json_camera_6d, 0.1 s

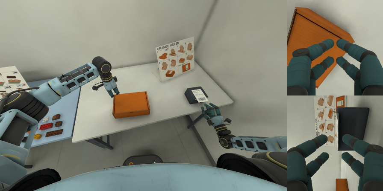R 432 77 653, -16 -80 58, 0 59 81, 24, tips 19 -20 131, 19 20 131, -19 20 131, -19 -20 131. L -198 -12 632, 0 59 81, -61 -64 47, 3, tips 19 10 131, 19 -10 131, -19 -10 131, -19 10 131. Base. Head -4 54. Camera 654, 0 -59 -81
{"right": {"position": [0.432, 0.077, 0.653], "rotation": [0.987, -0.130, 0.093, 0.002, 0.591, 0.807], "gripper": 0.024, "thumb": [0.019, -0.020, 0.131], "index": [0.019, 0.020, 0.131], "middle": [-0.019, 0.020, 0.131], "ring": [-0.019, -0.020, 0.131]}, "left": {"position": [-0.198, -0.012, 0.632], "rotation": [-0.792, 0.492, -0.362, -0.611, -0.638, 0.469], "gripper": 0.003, "thumb": [0.019, 0.010, 0.131], "index": [0.019, -0.010, 0.131], "middle": [-0.019, -0.010, 0.131], "ring": [-0.019, 0.010, 0.131]}, "base": [0.000, 0.000, 0.000], "head": [-0.070, 0.937]}

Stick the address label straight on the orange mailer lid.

{"right": {"position": [0.428, 0.057, 0.674], "rotation": [0.987, -0.129, 0.094, 0.001, 0.591, 0.807], "gripper": 0.011, "thumb": [0.019, -0.015, 0.130], "index": [0.019, 0.014, 0.130], "middle": [-0.019, 0.015, 0.130], "ring": [-0.019, -0.014, 0.130]}, "left": {"position": [-0.198, -0.012, 0.632], "rotation": [-0.792, 0.492, -0.362, -0.611, -0.638, 0.469], "gripper": 0.003, "thumb": [0.019, 0.010, 0.131], "index": [0.019, -0.010, 0.131], "middle": [-0.019, -0.010, 0.131], "ring": [-0.019, 0.010, 0.131]}, "base": [0.000, 0.000, 0.000], "head": [-0.071, 0.936]}
